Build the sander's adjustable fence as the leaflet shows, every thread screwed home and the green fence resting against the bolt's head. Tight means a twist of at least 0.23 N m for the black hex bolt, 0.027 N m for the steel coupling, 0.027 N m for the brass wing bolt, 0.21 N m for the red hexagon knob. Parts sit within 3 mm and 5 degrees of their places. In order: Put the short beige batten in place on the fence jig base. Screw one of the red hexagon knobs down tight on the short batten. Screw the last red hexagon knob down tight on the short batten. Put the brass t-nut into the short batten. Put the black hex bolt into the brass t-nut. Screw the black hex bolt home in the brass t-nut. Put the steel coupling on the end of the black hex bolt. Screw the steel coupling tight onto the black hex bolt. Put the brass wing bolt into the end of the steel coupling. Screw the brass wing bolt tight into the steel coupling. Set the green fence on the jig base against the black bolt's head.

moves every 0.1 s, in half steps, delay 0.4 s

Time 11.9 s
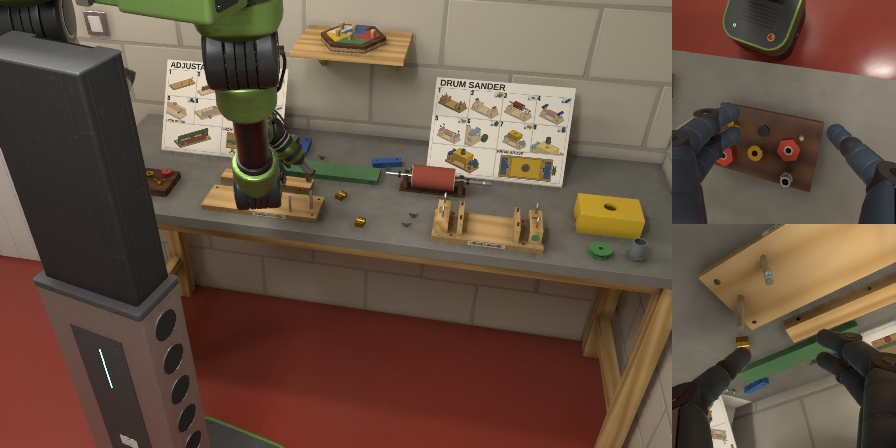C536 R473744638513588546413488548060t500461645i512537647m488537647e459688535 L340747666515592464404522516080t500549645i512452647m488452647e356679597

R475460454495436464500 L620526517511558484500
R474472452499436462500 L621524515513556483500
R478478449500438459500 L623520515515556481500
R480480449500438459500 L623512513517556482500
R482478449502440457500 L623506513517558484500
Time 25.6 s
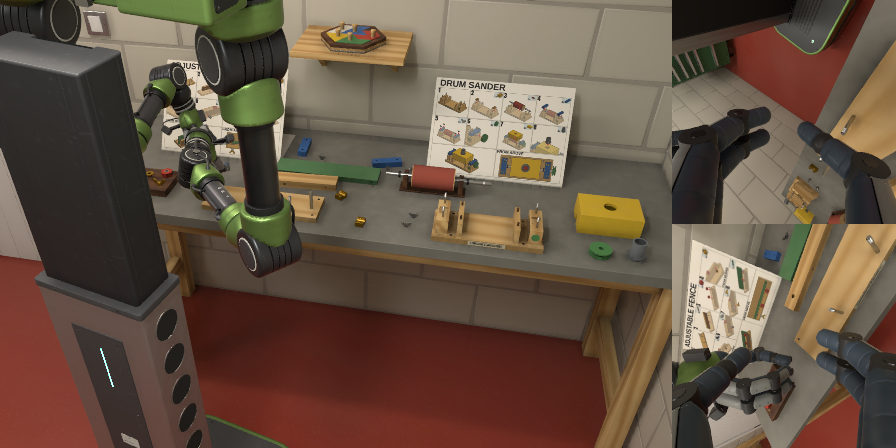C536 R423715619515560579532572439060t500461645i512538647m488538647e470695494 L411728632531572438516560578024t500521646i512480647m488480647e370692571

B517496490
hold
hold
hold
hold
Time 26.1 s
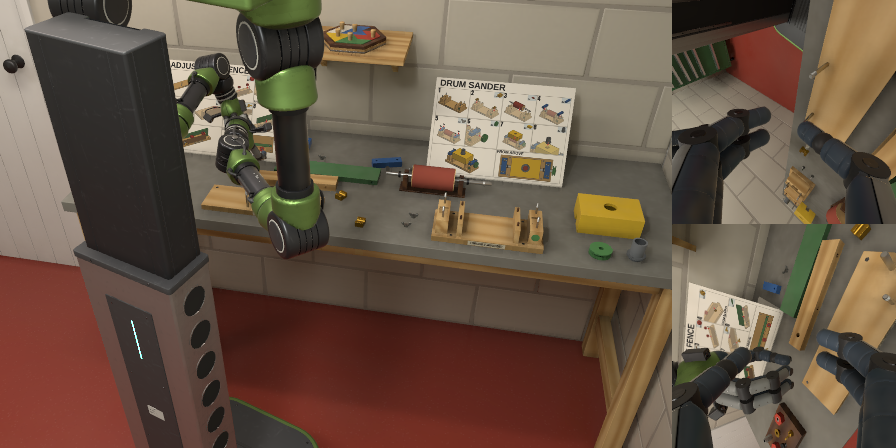C536 R447717636521561577527572436060t500461645i512538647m488538647e481695505 L436729650526572435522561576024t500521646i512480647m488480647e388692590

hold
hold
hold
hold
hold
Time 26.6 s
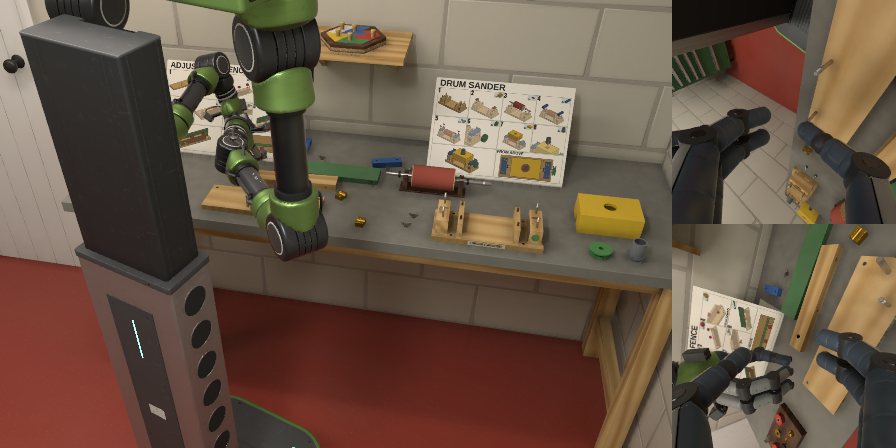C536 R446715633522560577527572436060t500461645i512538647m488538647e482695505 L435728647526572436523560577024t500521646i512480647m488480647e389692590

hold
hold
hold
R506500498 L503502503t500501500
R529502485500504500500 L507512510507498504500t500509500i500491500m500491500
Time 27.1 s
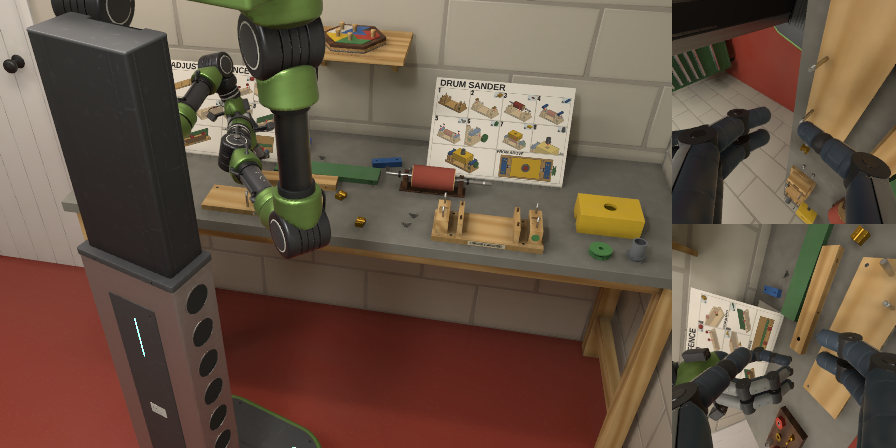C536 R447716635522560577527572436060t500461645i512538647m488538647e482695505 L436728649526572436522560577024t500521646i512480647m488480647e389692591

R555506467500508500500 L515524521515496510500t500517500i500483500m500483500
R585508450500514500500 L524538532524494516500t500524500i500476500m500476500
R604508436499516498500 L532544543531492520500t500520500i500479500m500479500
R614504426501518498500 L535550554538494522500
R614502420499518498500 L537550562542496523500
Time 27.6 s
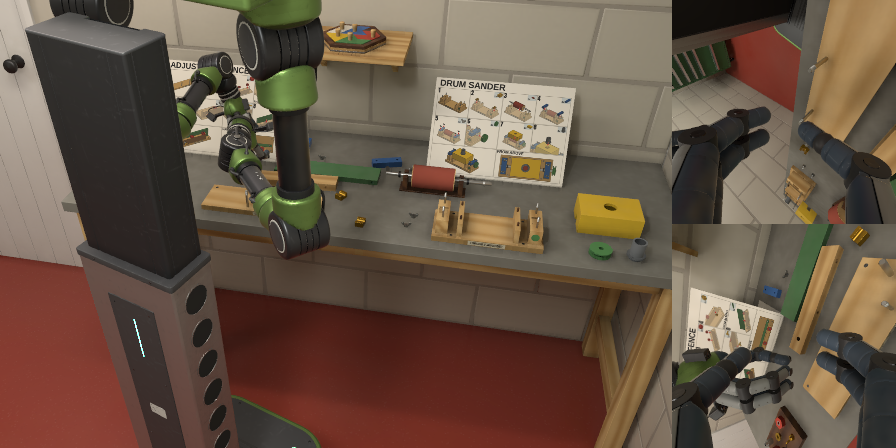C536 R448716635522560577526572436060t500461645i512538647m488538647e482695504 L436729650526573436522560577028t500523646i512478647m488478647e389692591

R610498413499520498500 L540546565546500522500
R604494408499520498500 L544540562547502519500
R598492402499520498500 L546532557549506517500
R593490399499520498500 L547528553546508515500
R582486403499520498500 L545522547544510514500
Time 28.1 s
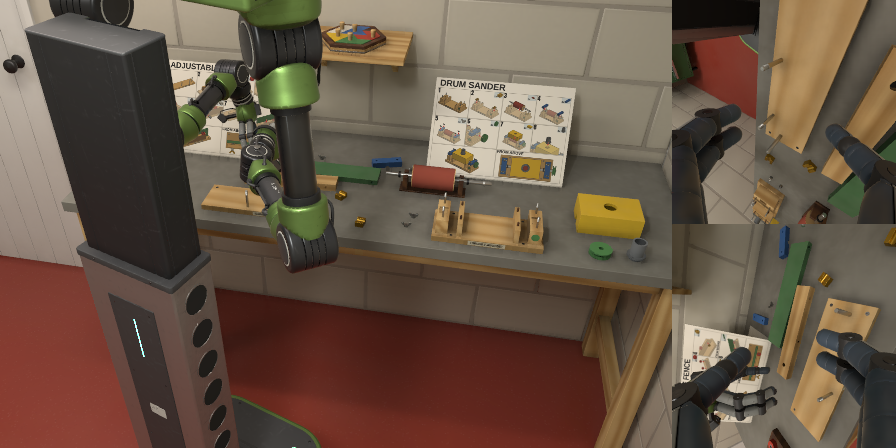C536 R469717622530560574520572433060t500461645i512538647m488538647e487691489 L442739660517587454511544589078t500548646i512453647m488453647e393691592

R569484410499518498500 L542522542539512511500
R558484422499516498500 L533526534531512507500
R550484429499514498500 L524530524523508506500
R539484440499512498500 L514534512513506502500
R529484450499510498500 L506532505
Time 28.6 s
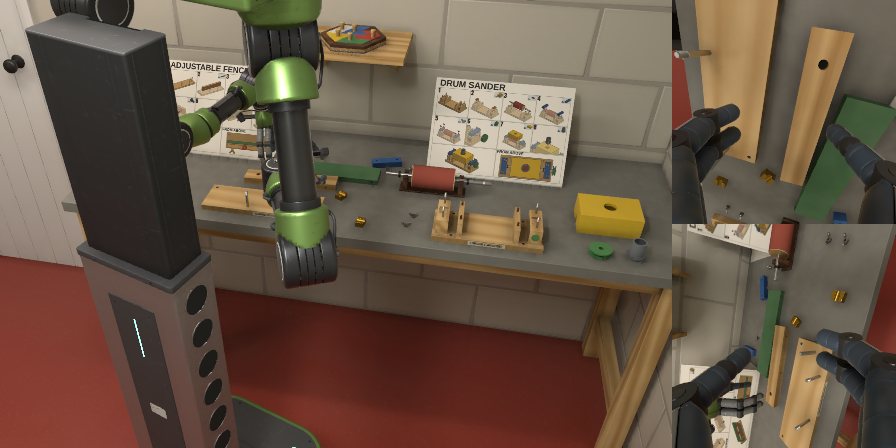C536 R490716602540561568511571431060t500461645i512538647m488538647e487683468 L452747672504599484511515598080t500549646i512452647m488452647e398690593

R517488468 L500522500
hold
hold
L498500499
hold
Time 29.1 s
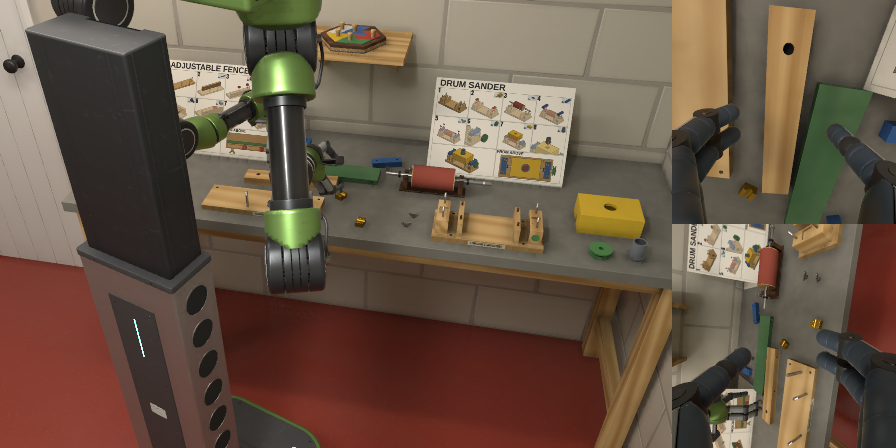C536 R500713588547561564505571429060t500461645i512538647m488538647e483675455 L457753678499600499517501599080t500549646i512452647m488452647e401690593

R497500497
hold
hold
hold
hold
hold
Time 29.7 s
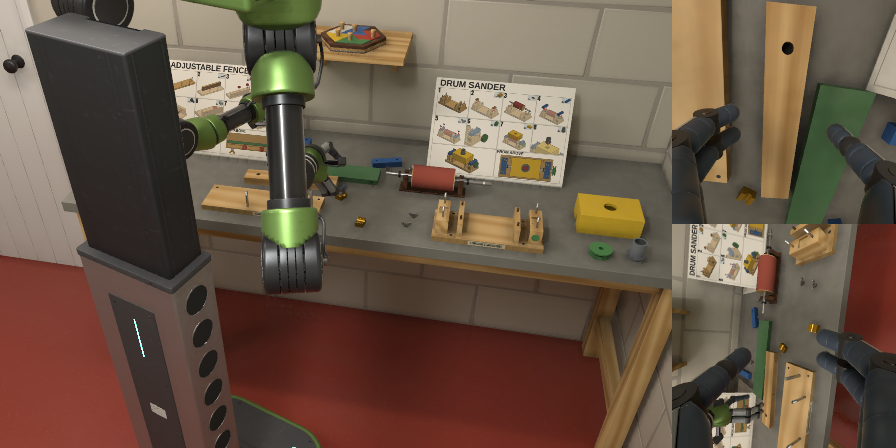C536 R501712586548561563504571429060t500461645i512538647m488538647e482674454 L457755678499600500517500599080t500549646i512452647m488452647e401690593

R498500501
L498498501
hold
hold
R498498499 L498500499
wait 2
L497518497t500492500i500508500m500507500
L498536494t500497500i500502500m500502500
L498550494t500486499i500510500m500510500
L498552494502498499500t500495500i500505500m500504500
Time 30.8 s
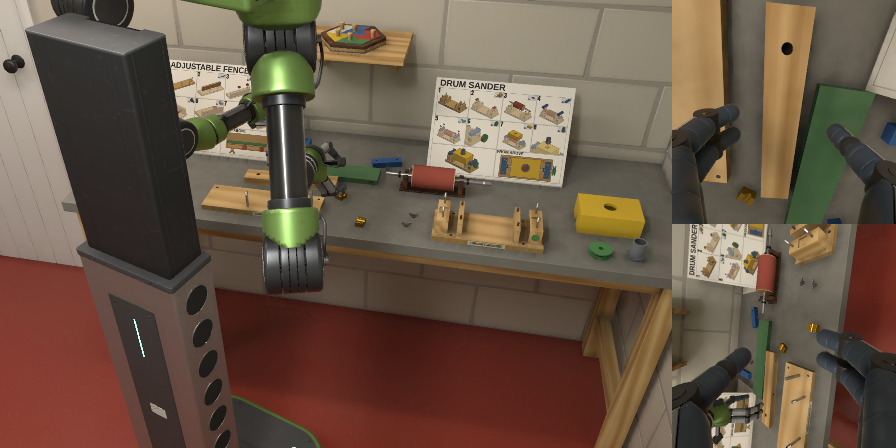C536 R501712586548561563504571429060t500461645i512538647m488538647e483674454 L456755678499600500517500599080t500549646i512452647m488452647e401690593

L498550494t500496500m500504500
L498546492t500495499i500505499m500504499
L498538492t500484497i500512498m500512498
L498532494t500501500i500501500m500502500
L498526499
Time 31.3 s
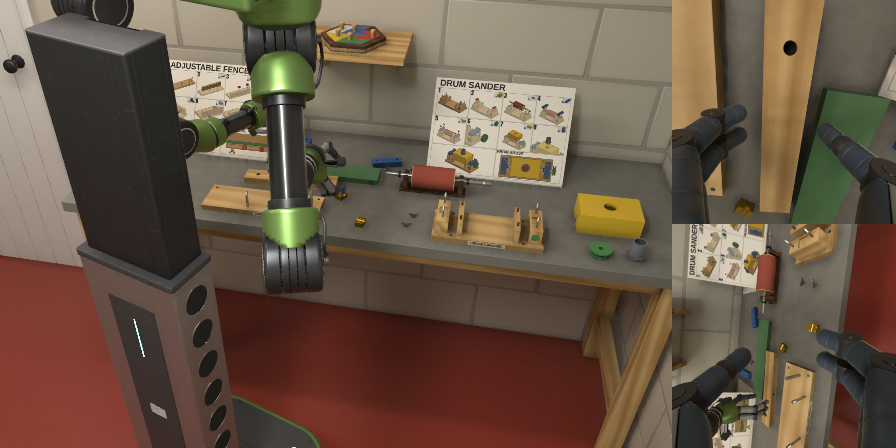C536 R501712586548561563504571429060t500461645i512538647m488538647e483674454 L456762677499600500517500599062t500538645i512460647m488459647e401689594

R498500499 L497524497t500510502
L498514501
L498504501t500502500
hold
hold
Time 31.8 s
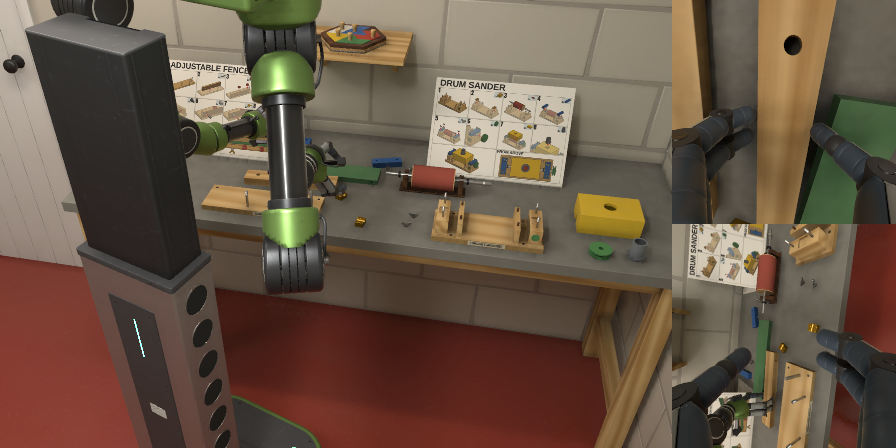C536 R501712586548561563504571429060t500461645i512538647m488538647e483674454 L456770677500600500516500599054t500535645i512465646m488465647e402689594

Lt500496500i500504500m500504500
Lt500488500i500512500m500512500
Lt500488500i500512500m500512500
Lt500488500i500512500m500513500
Lt500494499i500504499m500505499
Lt500481494i500514496m500514496
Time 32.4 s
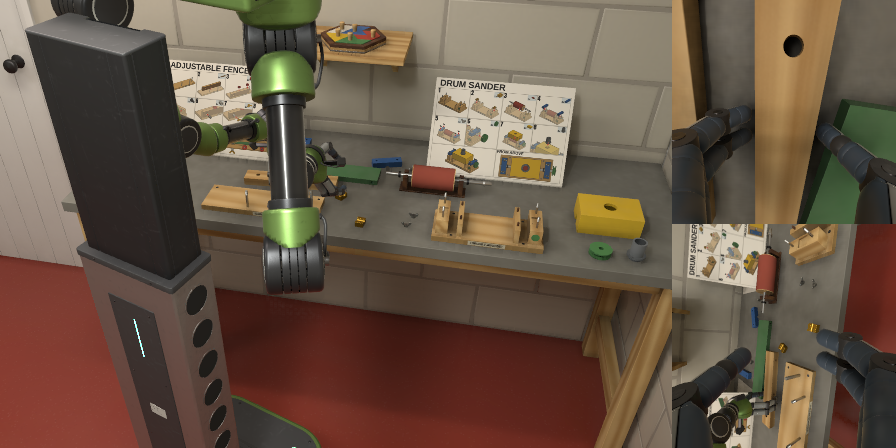C536 R501712586548561563504571429060t500461645i512538647m488538647e483674454 L456772677500600500516500599058t500539646i512463647m488463647e402689595

Lt500470487i500523492m500523492
Lt500467486i500525491m500525491
Lt500467487i500527491m500527491
Lt500468488
R496498499 L499494498i500528491m500528491
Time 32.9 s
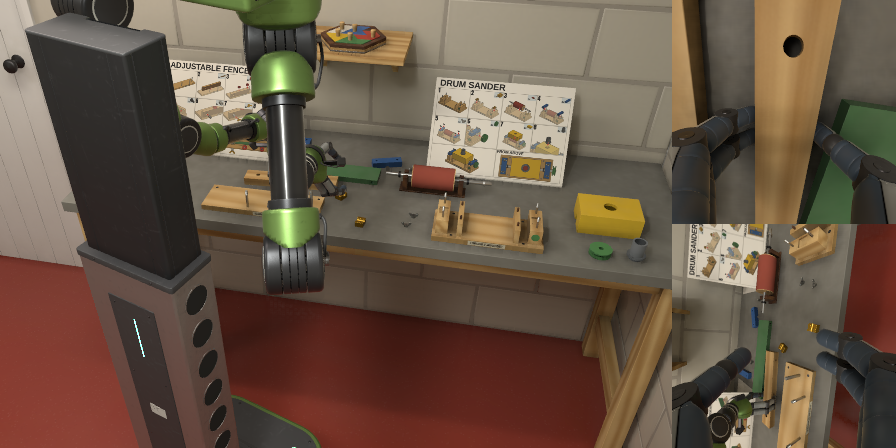C536 R501712586548561563504571429060t500461645i512538647m488538647e483674454 L456772677500600500516500599044t500531646i512470647m488470647e402689595

R491498511500498500500 L498472501
R483498526502498499500 L500444500
R472500538502496499500 L507422488491498497500
R466500546504496501500 L514416469481496493500
R460502549502494501500 L521424446470498490500
R457500550502494501500 L528436431465500487500
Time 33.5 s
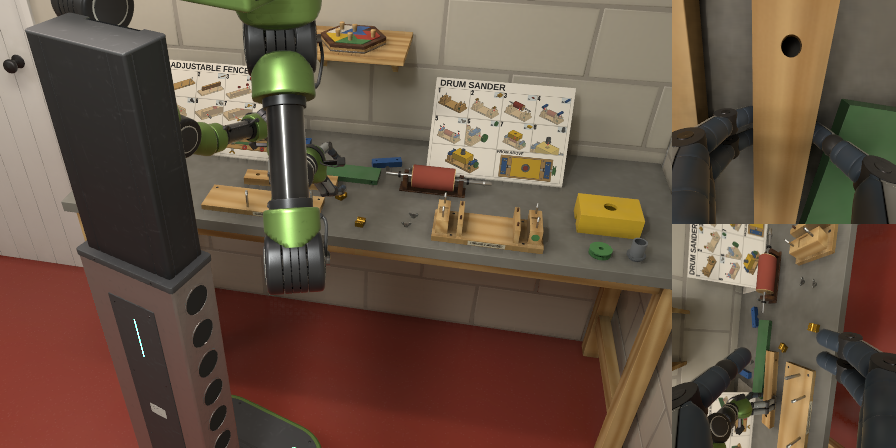C536 R501712586548561563504571429060t500461645i512538647m488538647e483674454 L456771677500600500516500599043t500530645i512469647m488470647e402689595

R452498550502494501500 L532444419461502487500
R447498547 L533448413459504487500
R447500545501494502500 L533448413457506488500
R448500543 L531446416459510487500
R451502540500494500500 L530440418459512487500
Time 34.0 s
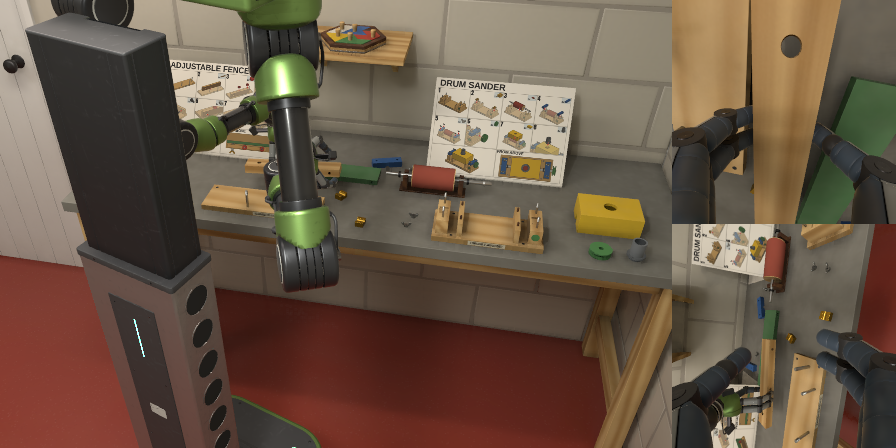C536 R494712596546560566506572431060t500461645i512538647m488538647e488680463 L459756670504599487515512598043t500530645i512469647m488470647e400690592

R452502535500496500500 L525436417461514487500
R457504530500496500500 L522436418461516489500
R462504526499496502500 L516438422464516490500
R472506525 L512444430468518491500
R480508525499496502500 L507452439472516492500
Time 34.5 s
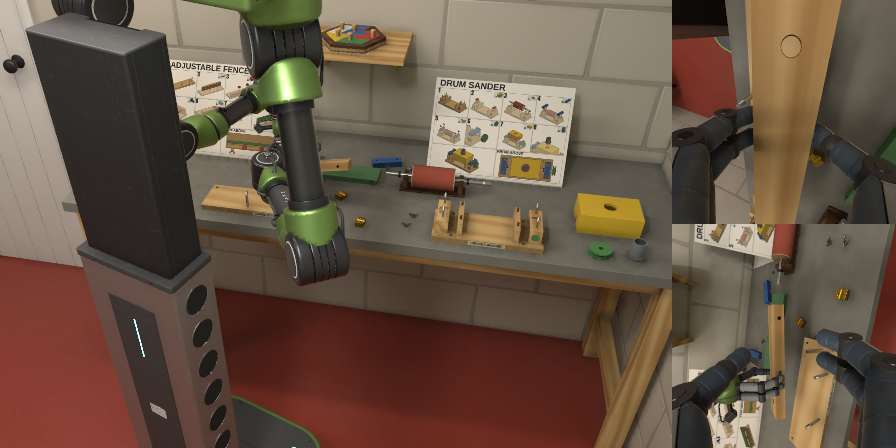C536 R484712606543560568508572431060t500461645i512538647m488538647e492686475 L466745652511591460522537590043t500530645i512469647m488470647e401690592

R492510523 L504460451477514492500
R501510518 L503468460481512493500
L501478475
hold
R500500500
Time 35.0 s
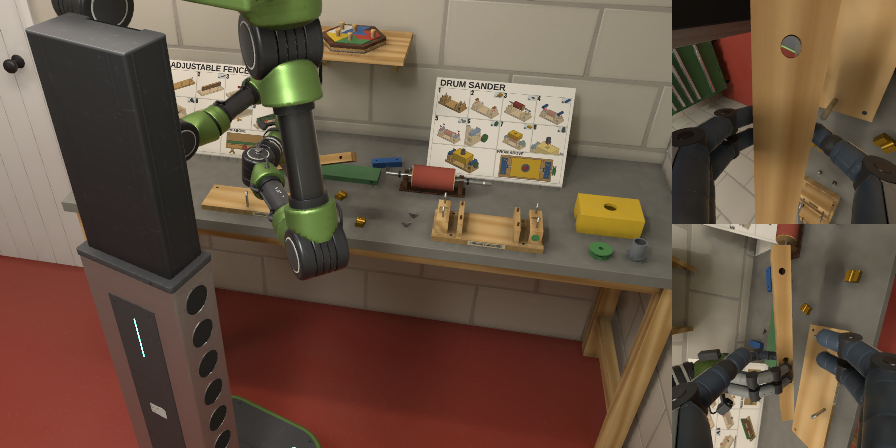C536 R477714612541560569509572431060t500461645i512538647m488538647e491689483 L470733636511578438534555576043t500530645i512469647m488470647e402690592

hold
hold
hold
R506512513502502501500
R514526527503502503500
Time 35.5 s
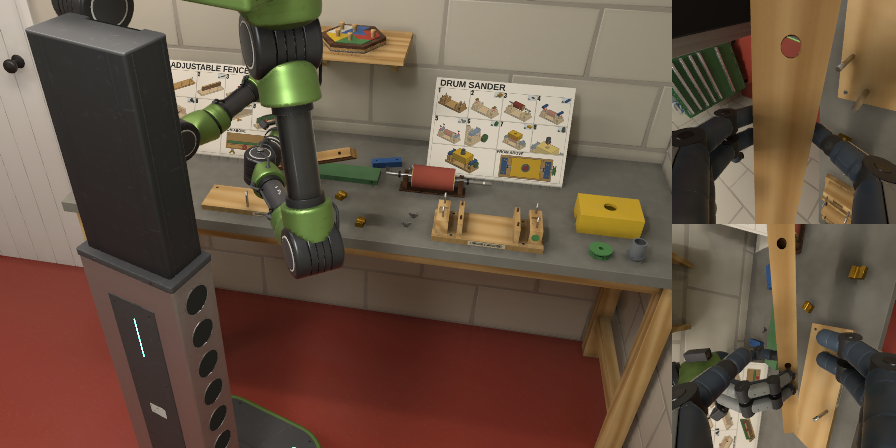C536 R478715615540561569510572431060t500461645i512538647m488538647e489690484 L470728631509572432540560569043t500530645i512469647m488470647e402690592

R521534535504502505500
R520532534504502505500
R516526526
R512520519
R507512510
hold
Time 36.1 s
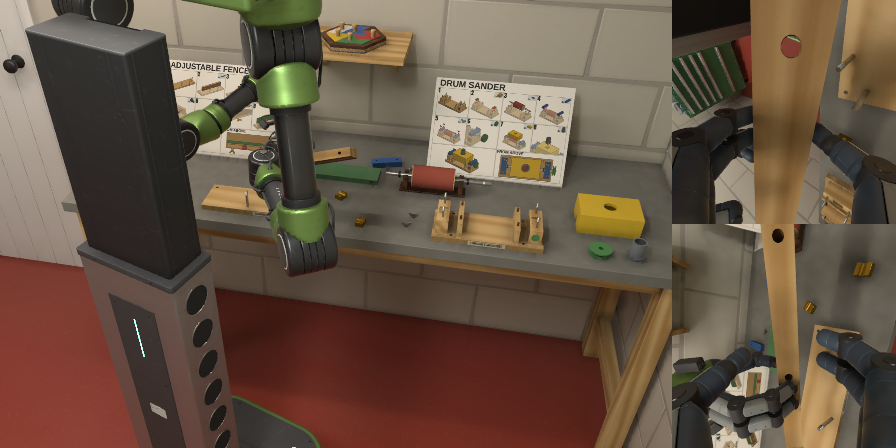C536 R480719619539560569507573432060t500461645i512538647m488538647e487691486 L470728631509572431540560569043t500530645i512469647m488470647e402690592

R500500500
hold
hold
Rt500504500i500496500m500496500
Rt500505500i500495500m500495500
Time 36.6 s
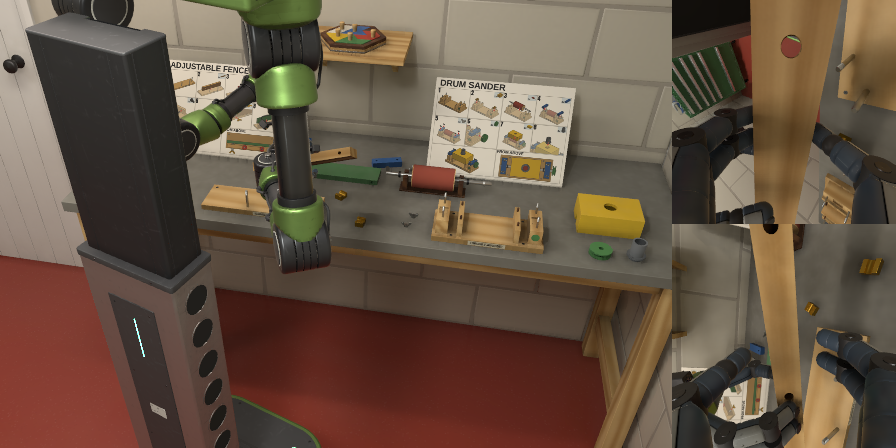C536 R482723623539560570506574433060t500461645i512538647m488538647e484692489 L470728631509572431540560569043t500530645i512469647m488470647e402690592

Rt500505500i500495500m500495500
Rt500505500i500495500m500495500
Rt500505500i500495500m500495500
Rt500505500i500495500m500495500 Lt500469489m500528490
Rt500505500i500495500m500495500
Rt500505500i500495500m500495500
Rt500505500i500495500m500495500
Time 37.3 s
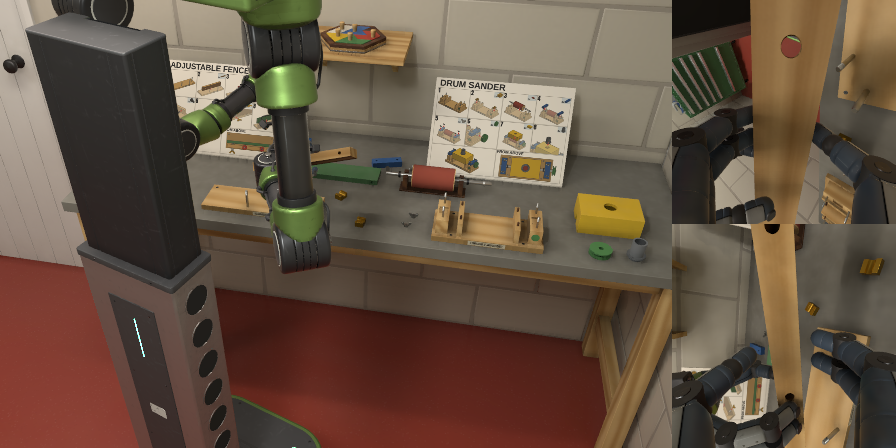C536 R482723623539560570506574433048t500467645i512532647m488532647e484692489 L470728631509572431540560569043t500530645i512469647m488470647e402690592

Rt500505500i500495500m500495500
Rt500505500i500495500m500495500
Rt500505500i500495500m500495500
Rt500505500i500495500m500495500
Rt500505500i500495500m500495500
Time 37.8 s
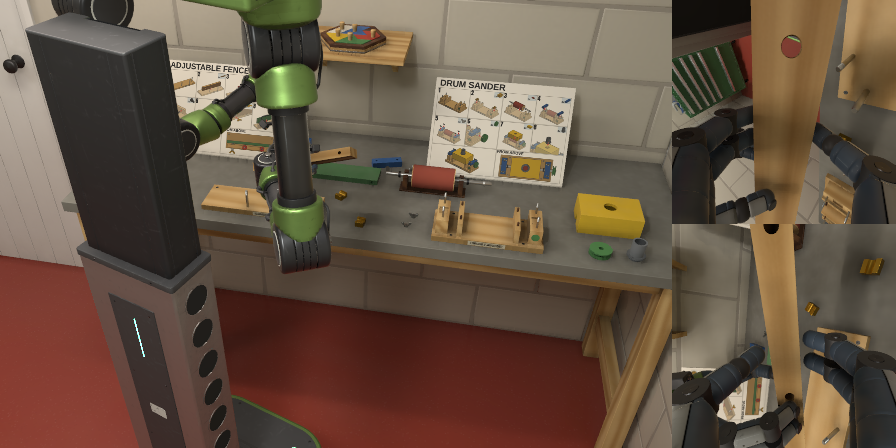C536 R482723623539560570506574433033t500474645i512525647m488525647e484692489 L470728631509572431540560569043t500530645i512470647m488470647e402690592

Rt500505500i500494500m500494500
Rt500506498i500495498m500495498
Rt500519492i500485494m500485494
Rt500530483i500476488m500476488
Rt500532481i500473487m500473487
Rt500532481i500473487m500472487
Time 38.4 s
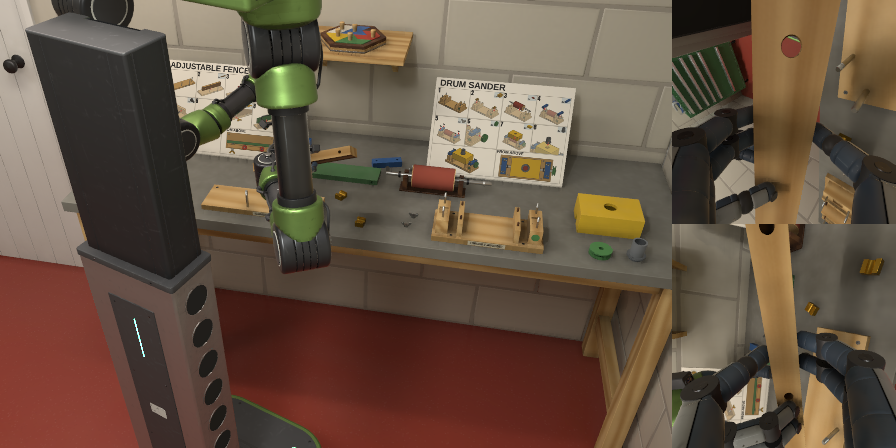C536 R482723623539560570506574433021t500481646i512518647m488519648e484692489 L470728631509572431540560569043t500530645i512470647m488470647e402690592

hold
Rt500531482
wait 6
Lt500484496i500515496m500515496
Lt500501500i500501500m500501500
Lt500501500i500499500m500499500
Lt500502500i500497500m500497500
R497496497 Lt500503500i500496500m500497500
Lt500508500i500493500m500492500
Lt500516500i500486499m500485499
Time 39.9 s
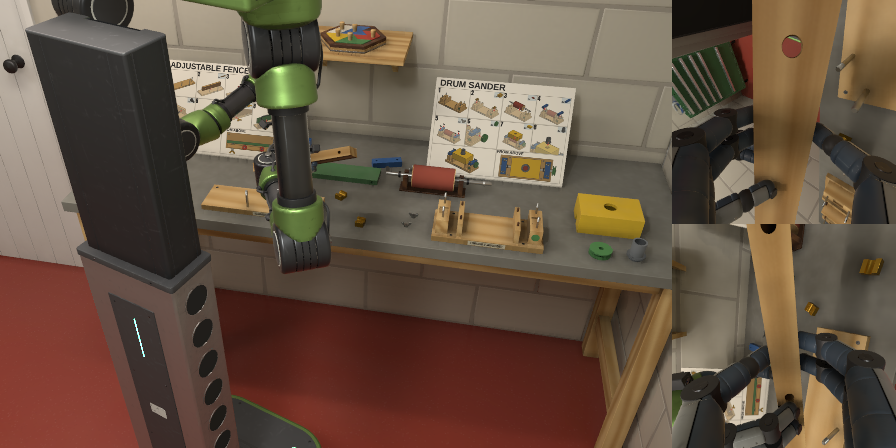C536 R482723623539560570506574433017t500483644i512517646m488518646e484692489 L470728631509572432540560569045t500531645i512469647m488469647e402690592

R499498498
Lt500509500
Li500496500
Lm500499500
hold
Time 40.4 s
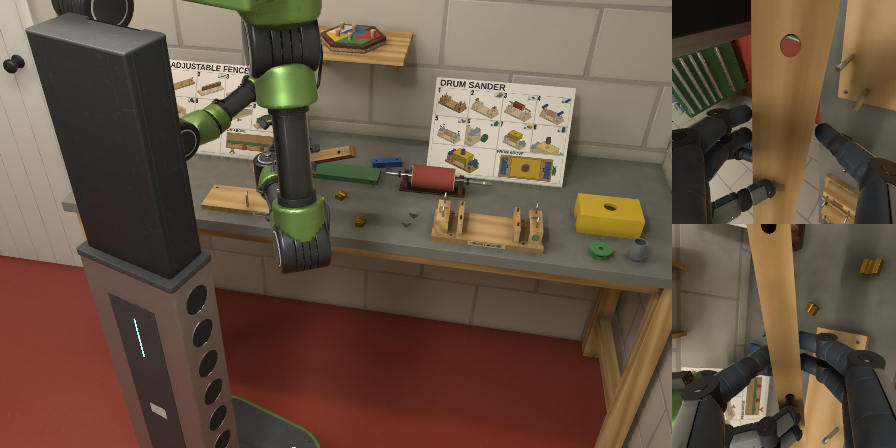C536 R482722623539560570506574433017t500483644i512517646m488518646e484692489 L470728631509572431540560569062t500540645i512461647m488461647e402690592

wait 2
L496488507
L492468528
L471464544495494506500
L441480549491486517500
L409504544485478527500
L389524533483474532500
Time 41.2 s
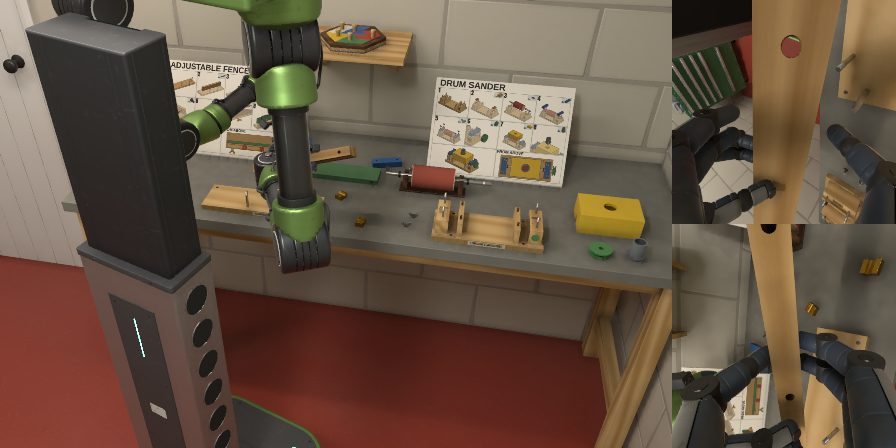C536 R482722623539560570506574433017t500483644i512517646m488518646e484692489 L470728631509572431540560569080t500549645i512452646m488452646e402690592

R498506507497504505500 L375532523482470530500
R497524526491514513500 L365534517485470525500
R496538543483522522500 L362530514490470515500
R488546552478524525500 L362528514499470504500
R479548548473522527500 L364524513507470494500
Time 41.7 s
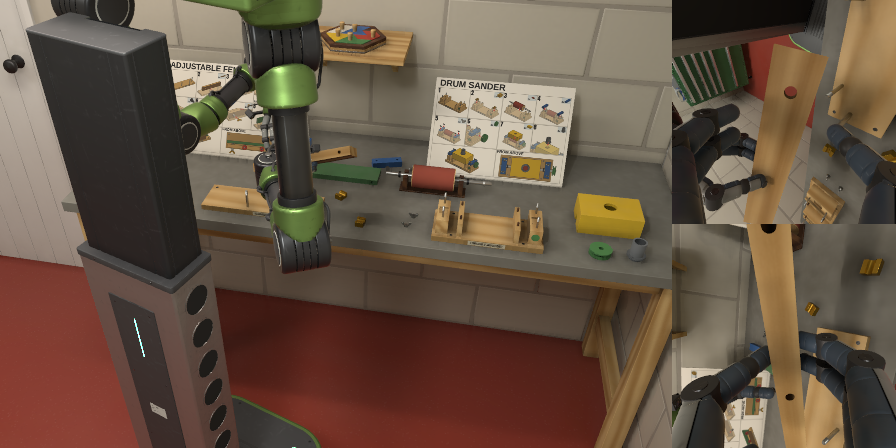C536 R482723623539560570506574433017t500483644i512517646m488518646e484692489 L458726640508568427525569568080t500549645i512452646m488452646e401688598

R469548545468518526500 L364520513513468488500
R461546539466514527500 L366516511512464484500
R454542535464512525500 L367518508510456485500
R446538529464508525500 L373522509505452488500
R440532524464504525500 L382526510503454495500
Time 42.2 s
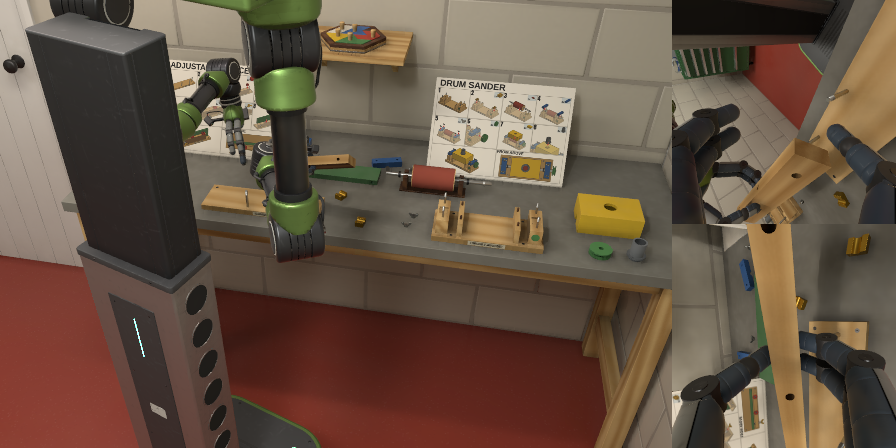C536 R481730631538572557488565425017t500483644i512517646m488518647e480694502 L430732644519565426503574567080t500549645i512452646m488452646e390692592

R435526519464498525500 L399526511501460502500
R430518519462494526500 L416524511502468508500
R424510517464492525500 L431520508503476510500
R421502515464490525500t500530483i500472486m500471486 L442514507503482510500
R422500511466486525500 L457510502502488508500
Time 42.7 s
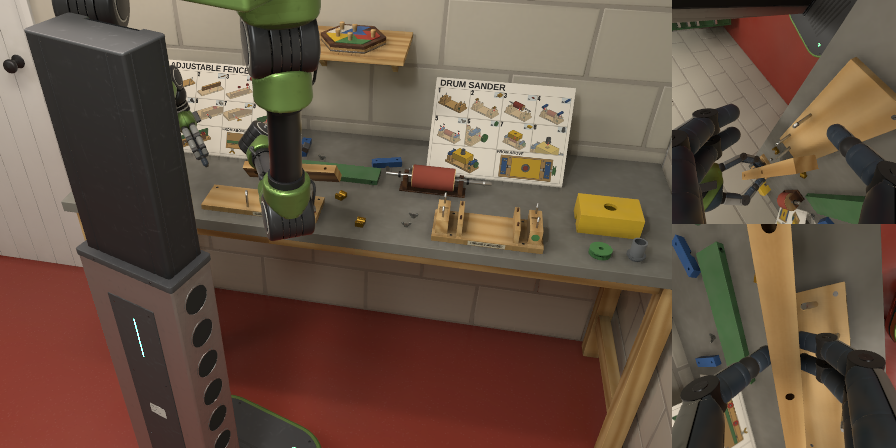C536 R471740638527590534471541413017t500483644i512517646m488518647e475695521 L403736648546566441489571570080t500549645i512452646m488452646e381694582

R423496508467484522500 L475504499
R437502506472486519500
R459512502481490514500
R479518500
L501498498
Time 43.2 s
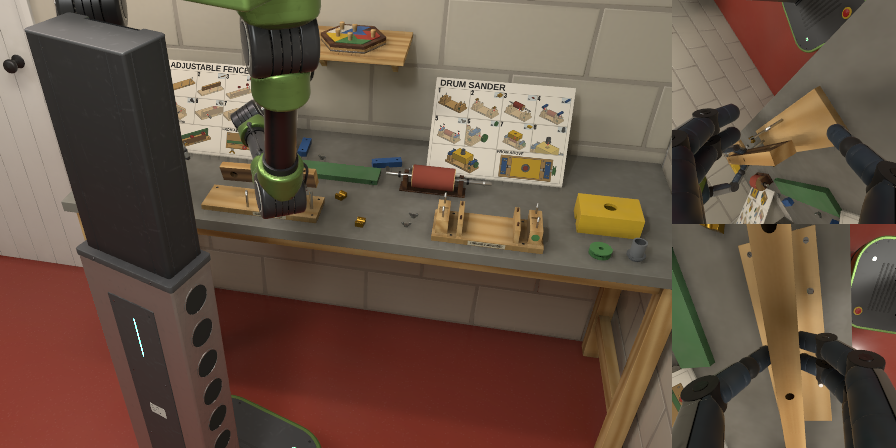C536 R455743641509599509472511405017t500483644i512517646m488518647e470692536 L389741651553569451473569567080t500549645i512452646m488452646e379694581

hold
hold
hold
hold
hold
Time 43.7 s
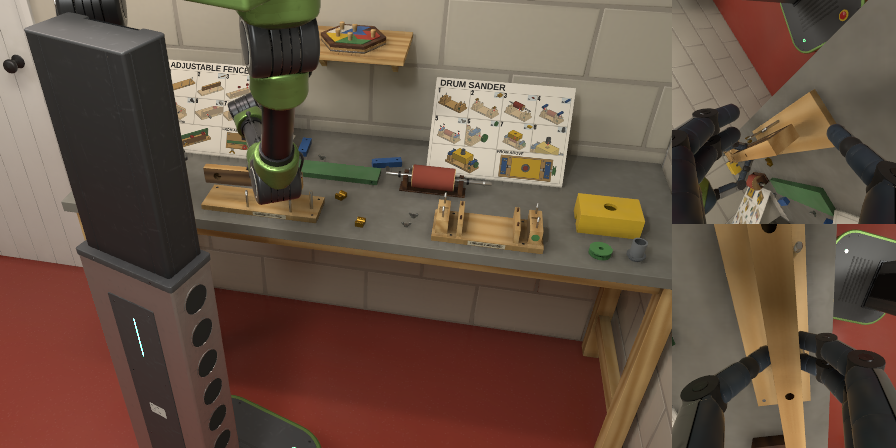C536 R446746642500600496478496403017t500483644i512517646m488518647e468690544 L387741651553570451472568567080t500549645i512452646m488452646e379694580

R503498497 L503498497
hold
hold
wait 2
R500498494
R501500489501500502500
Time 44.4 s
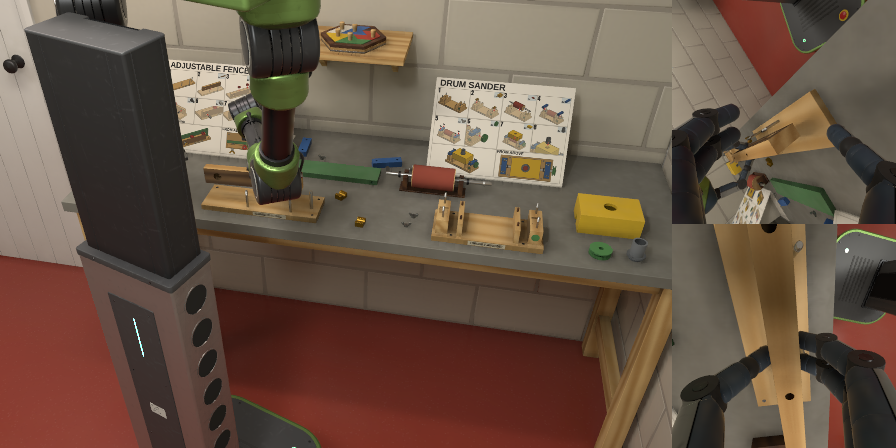C536 R446746642500600496478496403017t500483644i512517646m488518646e468690544 L387741651553570451472568567080t500549645i512452646m488452646e379694581

R500500485499500502500
R499500484
R497498484499500502500
R497500482
R497500482499500502500
R499502482499500502500
